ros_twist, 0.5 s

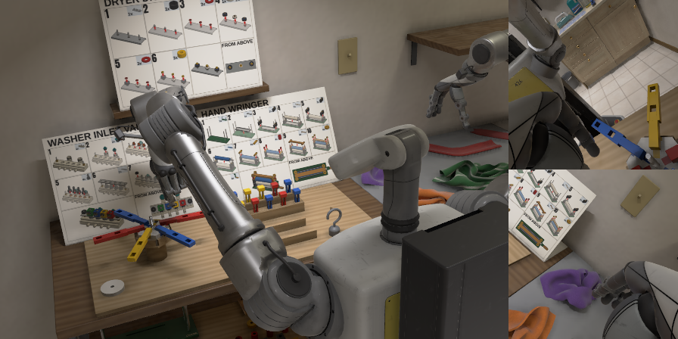R 460 -512 250, 0 0 -100, 100 0 0, 104, tips 9 -10 133, 25 112 135, 7 113 135, -11 113 131. L 620 247 171, -4 -3 -100, 100 -2 -4, 9, tips 16 -33 134, 17 -69 136, 7 -47 78, -11 -44 71. Base. Camera -627 596 826, 82 -39 -42, -46 -89 -8

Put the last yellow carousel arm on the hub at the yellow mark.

right_twist: {linear: {x: -0.001, y: -0.001, z: 0.000}, angular: {x: 0.00, y: 0.00, z: 0.00}}
right_gripper: {position: 0.104}
right_thumb: {thumb_x: 0.000, thumb_y: 0.000, thumb_z: 0.000}
right_index: {index_x: 0.000, index_y: 0.000, index_z: 0.000}
right_middle: {middle_x: 0.000, middle_y: 0.000, middle_z: 0.000}
right_ring: {ring_x: 0.000, ring_y: 0.000, ring_z: 0.000}
left_twist: {linear: {x: -0.002, y: -0.003, z: 0.002}, angular: {x: 0.00, y: 0.00, z: 0.00}}
left_gripper: {position: 0.009}
left_thumb: {thumb_x: 0.000, thumb_y: 0.000, thumb_z: 0.000}
left_index: {index_x: 0.000, index_y: 0.000, index_z: 0.000}
left_middle: {middle_x: -0.002, middle_y: 0.000, middle_z: 0.003}
left_ring: {ring_x: 0.000, ring_y: 0.000, ring_z: 0.000}
cmd_vel: {linear: {x: 0.000, y: 0.000}, angular: {z: 0.000}}
